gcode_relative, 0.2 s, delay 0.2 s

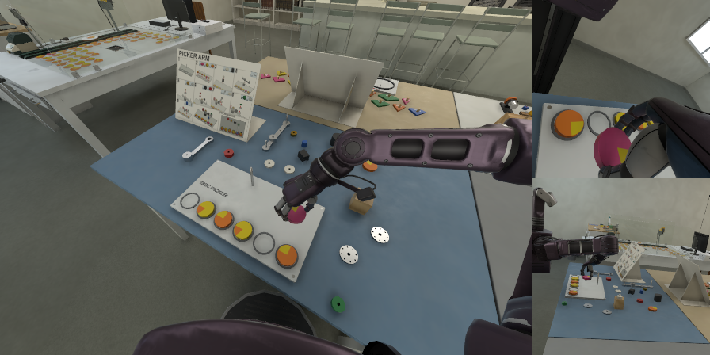R 344 -19 121, 0 -1 -100, -46 89 -1, 44, tips 13 10 104, 20 67 105, 5 67 105, -8 36 47, -18 35 43. Base. Camera 126 12 512, 62 12 -78, 19 -98 0

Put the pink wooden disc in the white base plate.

G91 G1 X-15.8 Y19.9 Z-27.1 A-0.3 B-0.1 C5.7 S30.0
